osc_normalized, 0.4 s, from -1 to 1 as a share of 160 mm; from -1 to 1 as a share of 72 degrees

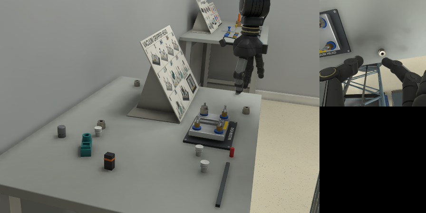R 274 -110 118, 1 0 -100, -9 -100 0, 42, tips 0 -34 176, 30 124 157, 0 31 178, -30 124 157. Base. Camera 49 1141 488, 37 -86 -35, -91 -41 5

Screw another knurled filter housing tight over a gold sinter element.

[-0.110, -0.174, -0.243, 0.002, 0.004, 0.161, 0.45, 0.000, 0.000, 0.000, 0.000, 0.000, 0.000, 0.000, 0.000, 0.000, 0.000, 0.000, 0.000, 0.000, 0.000, 0.000]
